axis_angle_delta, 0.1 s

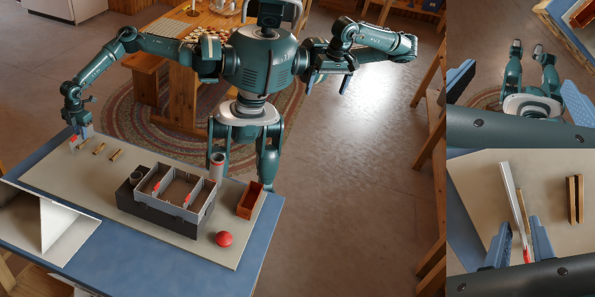R 86 -718 64, 0 0 -100, 51 86 0, 24. L 317 149 418, 0 0 -100, 0 -100 0, 110. Base. Camera 1257 -388 1000, -74 17 -65, 14 99 9

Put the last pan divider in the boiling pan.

right position: 0.0 0.0 -0.1
left position: 0.0 0.0 0.0
base: 0.0 0.0 0.0
